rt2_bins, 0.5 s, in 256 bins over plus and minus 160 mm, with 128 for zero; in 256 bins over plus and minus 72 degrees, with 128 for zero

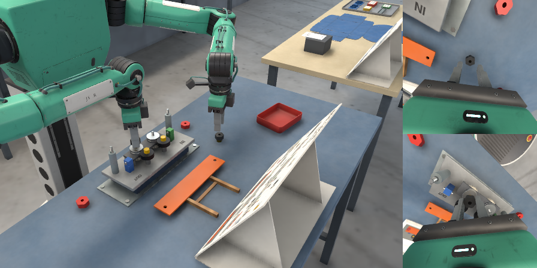R 463 -68 116, 0 1 -100, -74 68 0, 27. L 574 198 69, 1 0 -100, -35 94 0, 36. Base. Camera 1102 -624 713, -48 66 -57, 81 59 -1

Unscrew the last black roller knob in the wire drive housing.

0 128 129 128 127 129 232 219 128 128 128 128 128 128 173 128 128 128
